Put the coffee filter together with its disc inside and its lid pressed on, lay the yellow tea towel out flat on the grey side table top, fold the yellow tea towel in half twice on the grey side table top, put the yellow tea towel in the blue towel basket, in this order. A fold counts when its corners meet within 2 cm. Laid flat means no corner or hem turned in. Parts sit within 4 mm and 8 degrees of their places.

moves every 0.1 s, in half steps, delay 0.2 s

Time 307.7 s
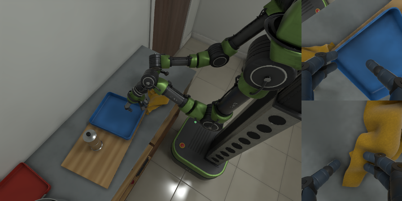C559 R515739430494598482472481406040t500472646i512528646m488528646e599666426 L490709364500600500408500460050t500534645i512467646m488467647e581679338

hold
R502494499
R502488499
R502472499
R503456501504500498500t500498500i500502500m500502500
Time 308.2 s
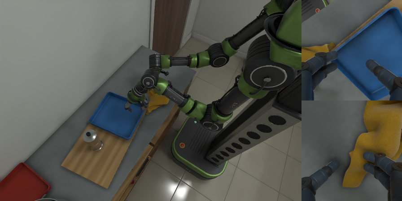C559 R515739430494598482472481406041t500471645i512528646m488528646e599666426 L490709364500600500408500460050t500534645i512467646m488467647e581679338

R499442503510496498500
R495438504517492494500t500496500i500505500m500504500
R494444507524488494500
R494454507525488493500m500503500
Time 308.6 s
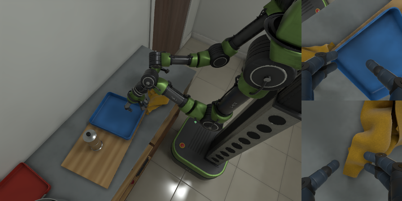C559 R515731430495599485473485405044t500469645i512530646m488530646e599667426 L490709364500600500408500460050t500534645i512467646m488467647e581679338

R497468508520490495500
R498478505514494496500
R502488504
hold
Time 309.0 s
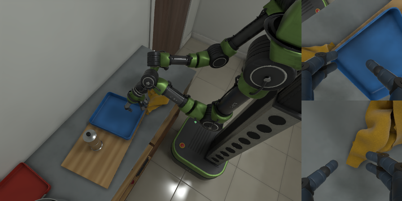C559 R514724432499600498479498402049t500466645i512533646m488533646e597665424 L490709364500600500408500460050t500534645i512467646m488467647e581679338

hold
hold
R497498497500504500500
R489500496500510500500t500504500i500497500m500497500
R479502492500518500500t500502500
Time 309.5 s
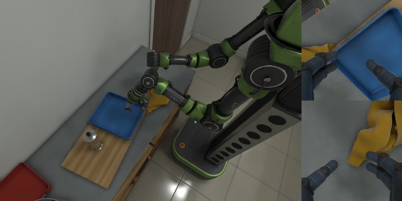C559 R514723432500600500480500402050t500466645i512533646m488533646e596665423 L490709364500600500408500460050t500534645i512467646m488467647e581679338

R470504487500524500500t500504500i500496500m500496500
R467504484501528502500t500512497i500490498m500490498
R468502482501530502500t500501500i500499500m500499500
R474500485500524500500t500505500i500496500m500495500
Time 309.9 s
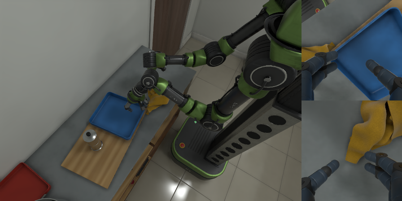C559 R510724430500600500469500405043t500470645i512530646m488530646e591661422 L490709364500600500408500460050t500534645i512467646m488467647e581679338

R480496489500518500500t500497502i500501501m500502501
hold
L503498501
R502498499500502500500m500501500
